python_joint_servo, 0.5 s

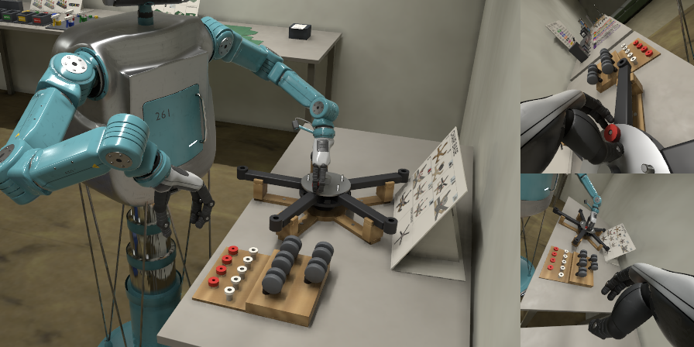R joints 61 57 -31 85 100 -96 -51, 473 -344 369, 0 0 -100, 26 97 0, 46, tips 15 16 125, 23 77 125, 6 77 126. L joints -13 65 -5 106 87 -50 -50, 342 364 111, -1 1 -100, -58 81 1, 36, tips 15 -21 124, 23 -72 126, 7 -72 125. Torso joints 388. Base. Camera 1116 -998 941, -52 72 -46, 80 59 2
right.servo_j([1.067, 0.987, -0.543, 1.486, 1.737, -1.678, -0.897])
right.gripper.move(0.046)
right.move_thumb(0.015, 0.016, 0.125)
right.move_index(0.023, 0.077, 0.125)
right.move_middle(0.006, 0.077, 0.126)
left.servo_j([-0.225, 1.127, -0.092, 1.853, 1.524, -0.864, -0.877])
left.gripper.move(0.036)
left.move_thumb(0.015, -0.021, 0.124)
left.move_index(0.023, -0.072, 0.126)
left.move_middle(0.007, -0.072, 0.125)
torso.move(0.388)
base.move(0.000, 0.000, 0.000)

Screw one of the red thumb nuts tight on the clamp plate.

right.servo_j([1.068, 0.986, -0.544, 1.485, 1.736, -1.679, -0.897])
left.servo_j([-0.370, 0.575, 0.155, 2.199, 0.355, -1.142, 0.396])
